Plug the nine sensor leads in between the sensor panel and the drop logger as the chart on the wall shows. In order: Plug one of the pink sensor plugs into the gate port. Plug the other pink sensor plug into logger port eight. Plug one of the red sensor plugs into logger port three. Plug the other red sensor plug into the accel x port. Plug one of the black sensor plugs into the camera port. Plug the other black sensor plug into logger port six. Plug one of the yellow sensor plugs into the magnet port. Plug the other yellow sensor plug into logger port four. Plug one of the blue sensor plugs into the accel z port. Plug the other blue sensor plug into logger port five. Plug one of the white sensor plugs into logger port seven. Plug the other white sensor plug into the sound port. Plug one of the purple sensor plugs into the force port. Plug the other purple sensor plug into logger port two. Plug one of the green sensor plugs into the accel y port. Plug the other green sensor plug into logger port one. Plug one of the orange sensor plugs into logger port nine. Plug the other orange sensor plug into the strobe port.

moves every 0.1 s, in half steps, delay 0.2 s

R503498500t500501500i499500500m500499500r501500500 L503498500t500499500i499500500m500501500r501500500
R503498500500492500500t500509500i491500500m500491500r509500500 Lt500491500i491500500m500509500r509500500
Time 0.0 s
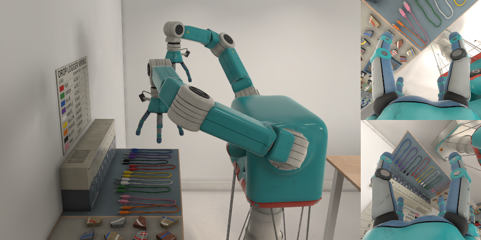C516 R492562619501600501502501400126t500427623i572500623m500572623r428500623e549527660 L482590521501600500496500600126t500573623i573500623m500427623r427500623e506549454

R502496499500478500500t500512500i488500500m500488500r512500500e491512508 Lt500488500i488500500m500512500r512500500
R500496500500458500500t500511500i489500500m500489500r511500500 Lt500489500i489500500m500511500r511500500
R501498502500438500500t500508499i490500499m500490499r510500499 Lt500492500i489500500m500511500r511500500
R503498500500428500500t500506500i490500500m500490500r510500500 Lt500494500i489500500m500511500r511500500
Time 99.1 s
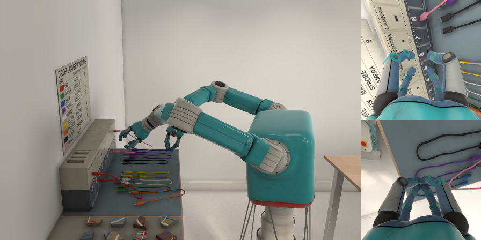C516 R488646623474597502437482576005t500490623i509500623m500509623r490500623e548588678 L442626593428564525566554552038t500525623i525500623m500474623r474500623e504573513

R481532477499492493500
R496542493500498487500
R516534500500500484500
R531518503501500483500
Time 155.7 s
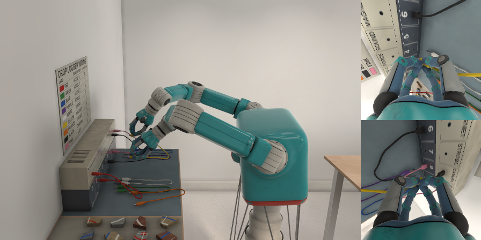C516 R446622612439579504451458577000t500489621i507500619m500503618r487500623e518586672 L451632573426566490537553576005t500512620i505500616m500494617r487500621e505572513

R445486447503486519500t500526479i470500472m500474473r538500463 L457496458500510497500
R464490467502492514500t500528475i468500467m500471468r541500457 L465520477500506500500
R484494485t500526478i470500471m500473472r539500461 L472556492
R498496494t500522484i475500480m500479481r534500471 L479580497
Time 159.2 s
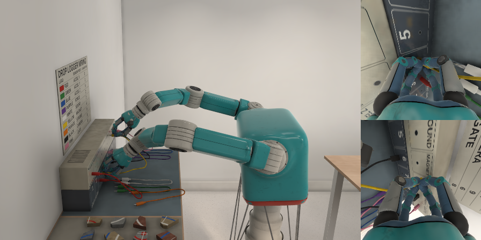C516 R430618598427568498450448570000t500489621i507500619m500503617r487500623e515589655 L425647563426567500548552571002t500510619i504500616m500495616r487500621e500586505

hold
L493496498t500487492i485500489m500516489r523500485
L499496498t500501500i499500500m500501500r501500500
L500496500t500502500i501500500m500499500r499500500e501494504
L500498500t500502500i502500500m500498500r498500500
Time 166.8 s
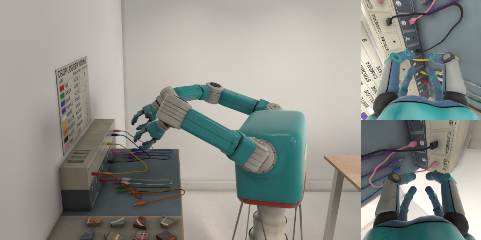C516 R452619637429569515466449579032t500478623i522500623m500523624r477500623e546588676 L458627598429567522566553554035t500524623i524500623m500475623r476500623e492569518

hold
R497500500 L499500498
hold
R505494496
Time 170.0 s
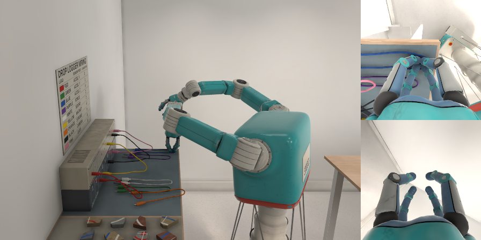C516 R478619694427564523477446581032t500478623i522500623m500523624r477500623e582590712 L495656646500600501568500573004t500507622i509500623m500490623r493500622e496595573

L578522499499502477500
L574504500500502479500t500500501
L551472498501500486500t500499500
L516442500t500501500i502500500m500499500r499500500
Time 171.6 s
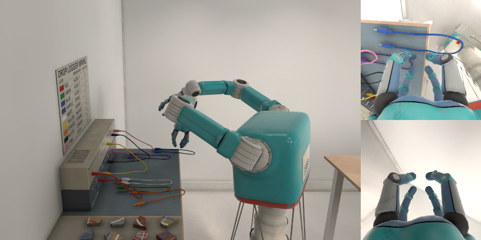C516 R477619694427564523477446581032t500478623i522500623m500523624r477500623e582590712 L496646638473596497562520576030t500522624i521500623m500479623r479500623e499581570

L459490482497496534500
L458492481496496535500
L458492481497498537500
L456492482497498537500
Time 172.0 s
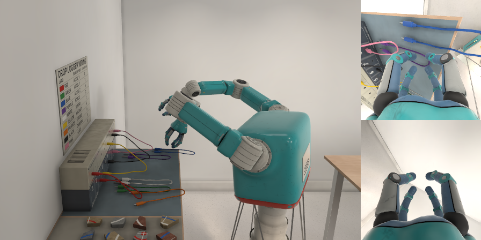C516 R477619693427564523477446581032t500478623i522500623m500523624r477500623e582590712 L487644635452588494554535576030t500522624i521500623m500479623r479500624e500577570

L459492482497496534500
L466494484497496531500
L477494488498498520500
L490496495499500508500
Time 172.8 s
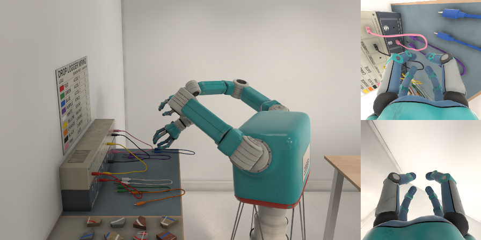C516 R477619694427564523477446581032t500478623i522500623m500523624r477500623e582590712 L473642630424564490536554576030t500522624i521500623m500479623r479500624e503575571

L499526545500516500500
L498530547500516500500m500498500
L496528529500510500500
L496526511
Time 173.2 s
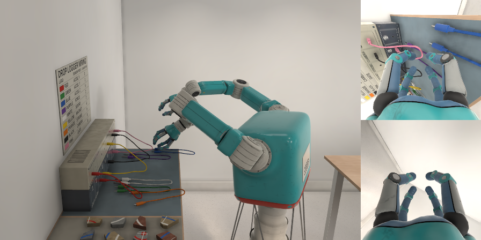C516 R477619694427564523477446581032t500478623i522500623m500523624r477500623e582590712 L473646637424564496541554573033t500523624i523500623m500477623r477500624e504579575

L498522501
L499520498
L499510498
L499504498t500501500
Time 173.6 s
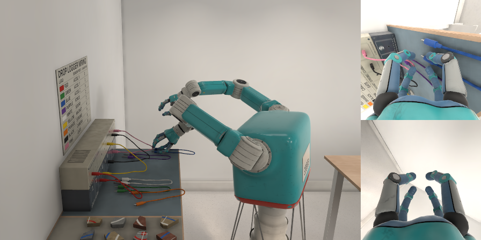C516 R477619693427564523477446581032t500478623i522500623m500523624r477500623e582590712 L472652641424565499545554571034t500524624i524500623m500476623r477500624e504584578

Lr499500500
Lr498500500
Lt500503501r497500500
L500502497500500500500
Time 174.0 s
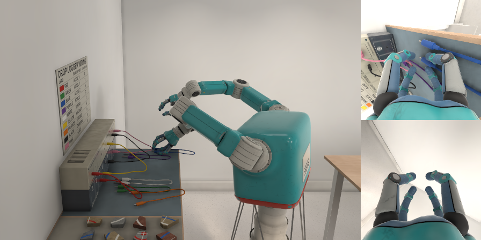C516 R478619693427564523477446581032t500478623i522500623m500523624r477500623e582590712 L471654641423564499545554571032t500522623i524500623m500476623r478500623e504585578

Lt500504501r496500501
hold
L502508499t500505501
L503512497t500499501i495500499m500504500r500500501
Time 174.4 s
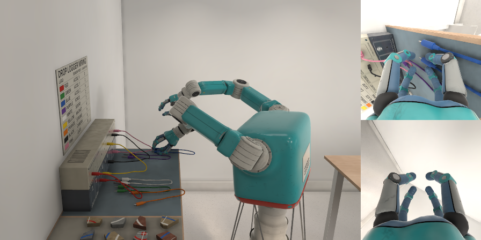C516 R477619693427564523477446581032t500478623i522500623m500523624r477500623e582590712 L471654641423564499545554571032t500522622i524500623m500476623r478500622e504585578

L503514497t500491501i487500500m500512500r509500501
L502516499t500491501r509500501e503504503
Lt500492501i489500500m500511500r508500501
Lt500492495i484500490m500516490r513500492
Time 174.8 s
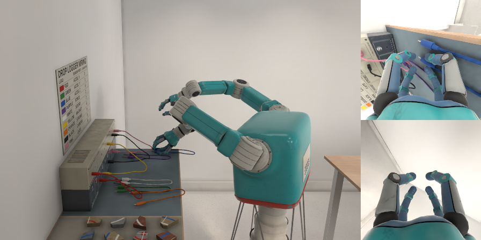C516 R478619693427564523477446581032t500478623i522500623m500523624r477500623e582590712 L472654641423564499544554571026t500518622i520500623m500479623r482500622e504586578

Lt500480484i471500474m500529475r529500476
L499510498t500474476i468500465m500532465r536500464
Li473500471m500528471
Lt500475479m500528472r535500465
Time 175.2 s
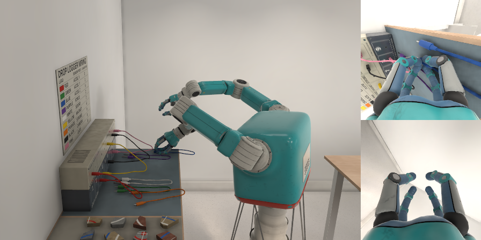C516 R478619693427564523477446581032t500478623i522500623m500523624r477500623e582590712 L472655641423564499545554571006t500513622i505500618m500494619r487500621e504585578

Li474500473r535500464
hold
hold
Rt500502499i496500498m500495498r504500499 L503494497
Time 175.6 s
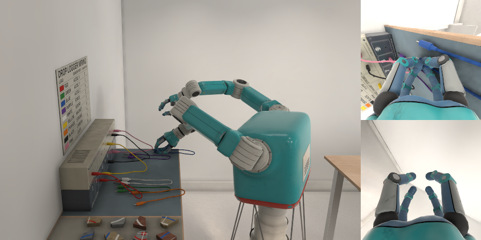C516 R478619693427564523477446581032t500478623i522500623m500523624r477500623e582590712 L472655641423564499545554571003t500511619i504500616m500495617r488500621e504585578

Rt500506498i490500496m500490496r509500497 L505478496
Rt500502500i496500499m500496499r503500499 L507458489502496499500
R505496496t500505498i493500497m500493497r507500497 L511446475502490493500t500480485i478500480m500523479r532500472
R504504480t500497501i505500502m500505502r496500502 L510448453502484487500t500484489i483500486m500519485r527500478
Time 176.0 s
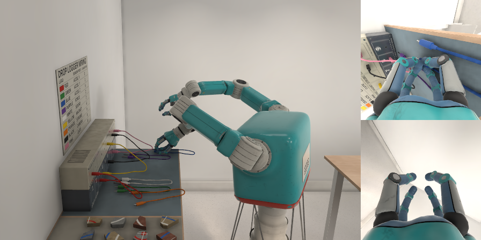C516 R477619694427564523477446581023t500481622i517500621m500518621r482500622e582590712 L472652640424565499545554571003t500511619i504500616m500495617r487500621e504582577

R505516459500504500500 L508454435504480483500
R507530437500508500500 L509464427504478483500t500486491i486500488m500516487r525500481
R509540424500508500500 L511474423503478485500i485500488m500517487
R509546424500508500500 L512482422503478485500t500483488i481500484m500521483r529500476
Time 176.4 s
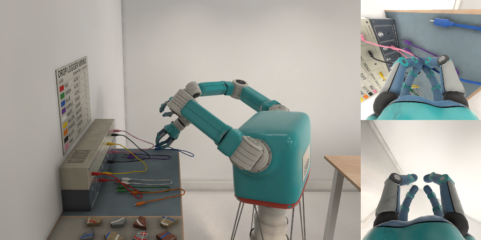C516 R478621689427564523478446581025t500480622i518500622m500519622r481500622e581590712 L474643631430571492541549577003t500511619i504500616m500494617r487500621e501576569

R507548431500510500500 L511484420504478483500t500485491i485500488m500517487r525500481
R507546431500510500500 L511486414504478483500t500482488i481500484m500521483r529500476
R510544428500508500500 L511486414501478483500t500483488i482500484r528500477e483480431
R510540426500508500500 L509490440502484487500t500488493i488500492m500514491r521500485e491486450
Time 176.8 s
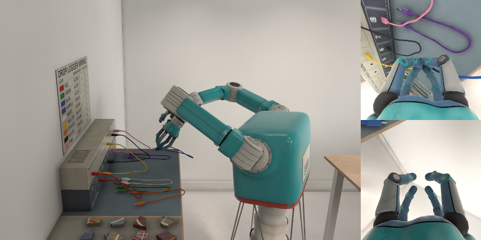C516 R479631673429564528484446582029t500479623i521500623m500521623r479500623e572593706 L476639614441579484533542585004t500511619i504500616m500494617r487500621e496570556

R509532430500508500500e457512458 L507494468502490493500t500485490i485500488m500517487r525500481
R505518456e474506472 Lt500486491m500517488
R503504485e491502489 L500496497t500492495i492500495m500510494r517500489
Re500500500 Lm500509494
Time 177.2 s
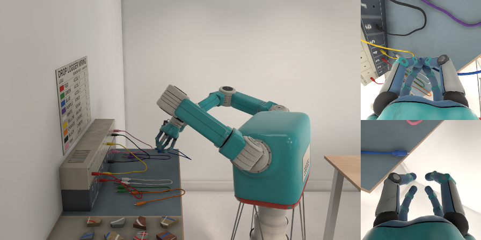C516 R481641657431564533489446583029t500478623i521500623m500521623r479500623e561598697 L478638600451585479526537589004t500511620i504500617m500494617r487500621e493568544

hold
Lt500491495i492500494m500510493
hold
hold
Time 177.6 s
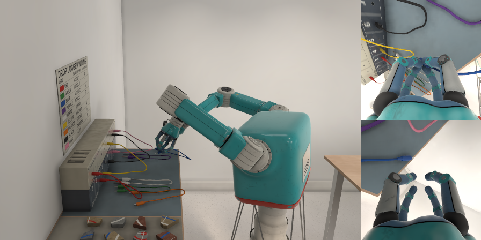C516 R481642656431564533490446583029t500478623i521500623m500521623r479500623e561598697 L478638600451585479526537589006t500512620i505500617m500493618r487500621e493567544

hold
hold
hold
R490506488500502500500t500496500i505500500m500504500r495500500
R476516475500504500500
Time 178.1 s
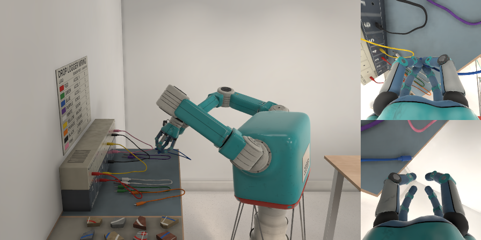C516 R481641656431564533489446583029t500478623i521500623m500521623r479500623e561598697 L478638600451585479526537589005t500512620i505500617m500494617r487500621e493567544

R467526468500504500500m500504500
R466530469500504500500
R476528481
R489524493
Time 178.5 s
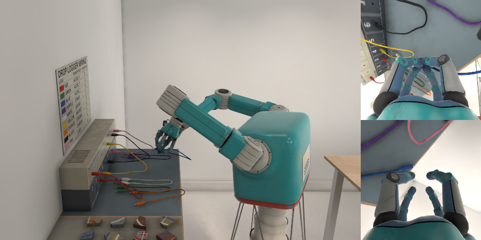C516 R476646651432564535492446584037t500475623i525500623m500525623r475500623e554601689 L478638600451585479526537589005t500512620i505500617m500494617r487500621e493567544

R497522500
R498520501
R498512501
R500504500
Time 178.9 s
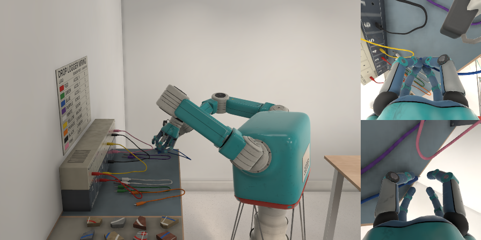C516 R473652650432564536492446584038t500475623i526500623m500526623r474500623e553605687 L478638600451585479526537589005t500512620i505500617m500494617r487500621e493567544

R502504499500502500500t500499501 L502498499
hold
Rt500498501r497500501
Rt500497501
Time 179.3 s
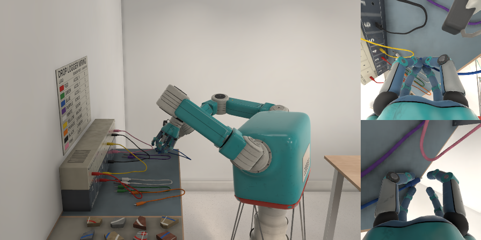C516 R473653650432564536493446584036t500476622i526500623m500526623r476500622e553605687 L478638600451585479526537589005t500512620i505500617m500494617r487500621e493567544

Rt500496501r496500501
hold
R501508502r495500501
R501514502t500501501i496500500m500496500r501500501
R501518502t500510501i489500500m500488500r509500501
R500518500i489500500r509500501
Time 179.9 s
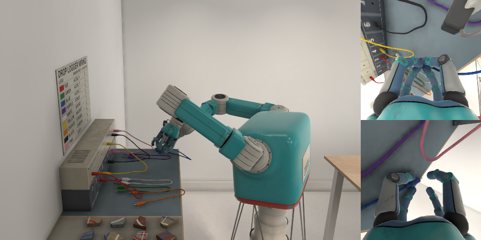C516 R473653650432564536493446584036t500476622i526500623m500526623r477500622e553605687 L478638600451585479526537589005t500512620i505500617m500494617r487500621e493567544

R500514500t500509501i488500500m500488500r509500501
Rt500503498i492500496m500492496r505500497
Rt500515489i476500483m500476483r523500483
Rt500526477i466500466m500466466r536500465
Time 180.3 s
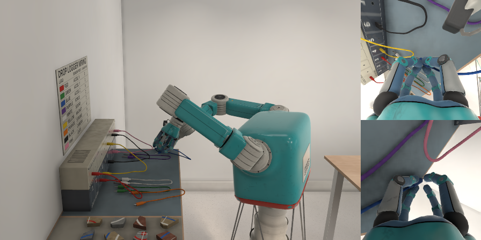C516 R473654650432564536493445584014t500486623i514500623m500514623r486500623e553606687 L478638600451585479526537589005t500512620i505500617m500494617r487500621e493567544

Rt500528475i469500467m500469467r537500462
Rt500527477i473500473m500474473r535500465
Rt500526478m500474474
Rm500474475r536500464
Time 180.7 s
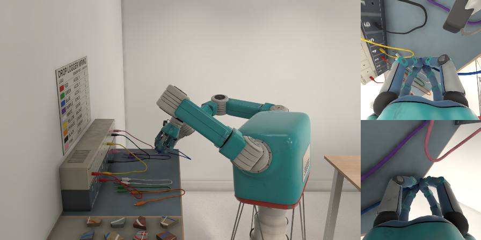C516 R473655650432564536493445584003t500488620i505500616m500504615r488500621e553606687 L478638600451585479526537589005t500512620i505500617m500494617r487500621e493567544

hold
hold
hold
R503494500
R506480498
